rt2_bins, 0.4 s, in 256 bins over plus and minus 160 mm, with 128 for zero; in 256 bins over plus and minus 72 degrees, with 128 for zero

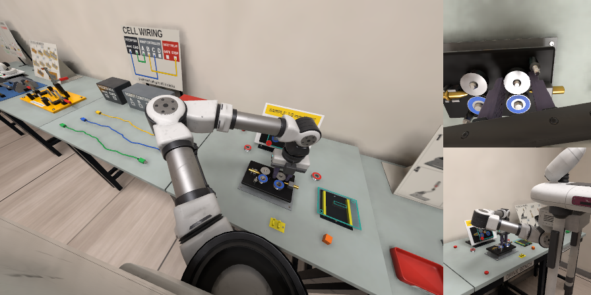R 614 -104 64, 1 0 -100, 3 -100 0, 36. Base. Camera 247 23 552, 66 20 -72, 29 -96 0

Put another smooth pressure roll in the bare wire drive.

0 128 128 128 128 128 128 138 128 128 128
